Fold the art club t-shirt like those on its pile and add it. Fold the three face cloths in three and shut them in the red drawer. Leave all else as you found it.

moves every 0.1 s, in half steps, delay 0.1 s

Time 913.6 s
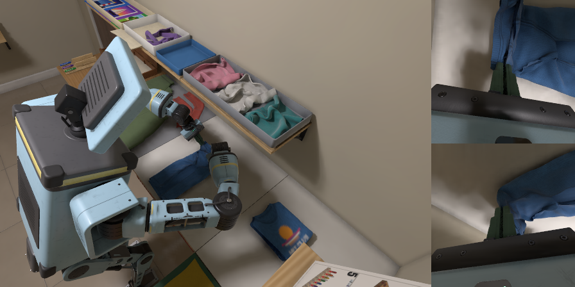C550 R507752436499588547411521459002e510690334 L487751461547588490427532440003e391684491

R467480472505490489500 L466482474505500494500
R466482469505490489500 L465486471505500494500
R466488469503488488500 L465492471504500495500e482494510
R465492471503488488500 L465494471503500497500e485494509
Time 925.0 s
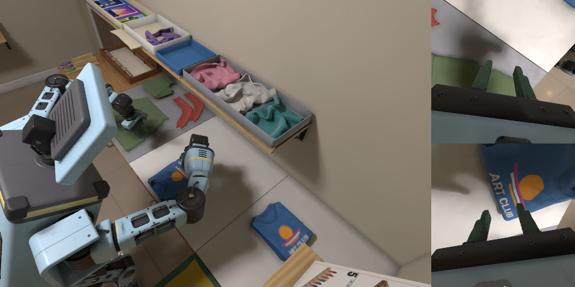C550 R470753428473595518424490435048e482693341 L410742468525597503450515414040e321682484

Re509520500 Le501528503
Re509522500 Le501530503
Re509522500 Le501528503
Re509524500 L500500500e501530503
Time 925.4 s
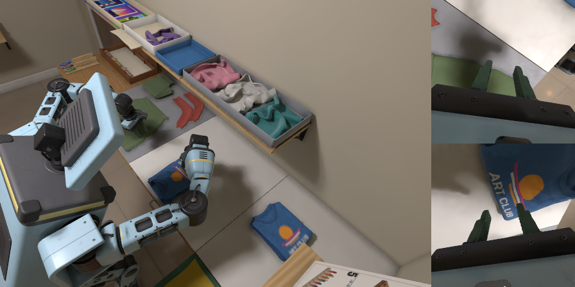C550 R470753428473595518424490435048e485699341 L410742468525597503450515414040e321690485

R500500500e506522501 Le503528503
Re506518501 Le503524503
Re506518501 Le504524502
Re506520501 L500504500e504524502
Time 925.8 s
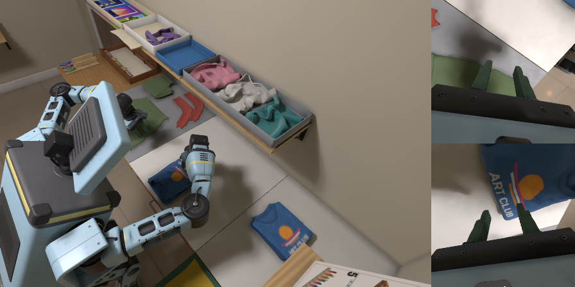C550 R470753428473595518424490435048e486704341 L410742468525597503450515414040e322696486

R500500500e504514500 Le504520502
Re504512502 Le504516502
R500502500e504512502 Le504514502
Re503512503
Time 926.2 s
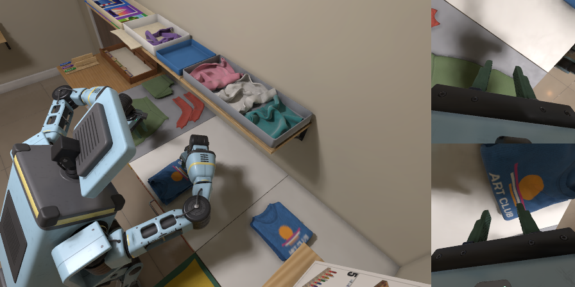C550 R470753428473595518424490435048e487706341 L410742468525597503450515414040e322699486

R500502500 L500502500
L500502500
hold
hold
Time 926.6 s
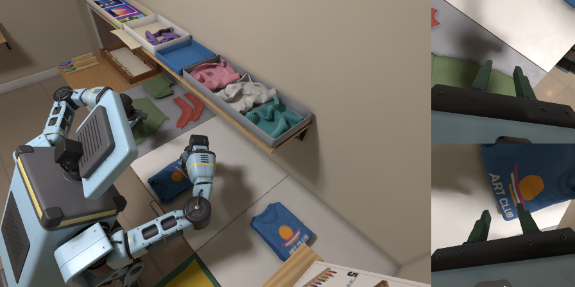C550 R470753428473595518424490435048e487708341 L410742468525597503450515415040e322700486

R498518499
R499534497
R497542497
R496540498
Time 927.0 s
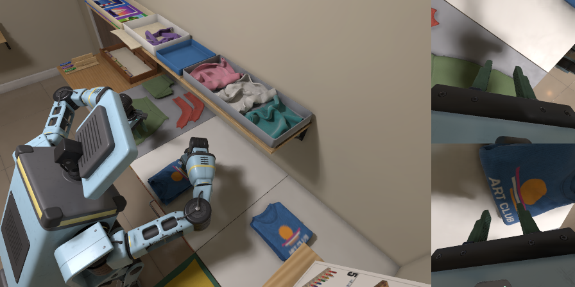C550 R470758427473595518424490435048e487710341 L410742468525597503450515414040e322700486

R498538499
R501534498
R501522498 L500500500
hold
